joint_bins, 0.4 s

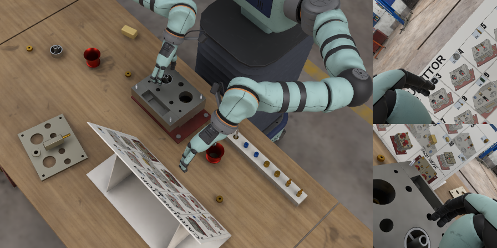R joints 77 39 -67 125 78 -113 123, 433 -11 925, -1 3 -100, 98 19 0, 58, tips 12 4 105, 18 75 106, 3 74 105. L joints 96 76 -70 88 105 -79 57, 616 306 1090, 0 -1 -100, -100 4 0, 81, tips 13 10 103, 18 -89 104, 3 -90 105. Torso joints 221. Base. Camera 1048 630 2143, -38 -33 -86, -73 68 6

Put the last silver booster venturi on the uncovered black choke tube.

136 157 141 134 152 126 130 182 128 128 128 128 128 128 128 128 128 128 128 128 128 128 128 128 255 128 128 128 128 128 128 128 128 128 128 128 128 128
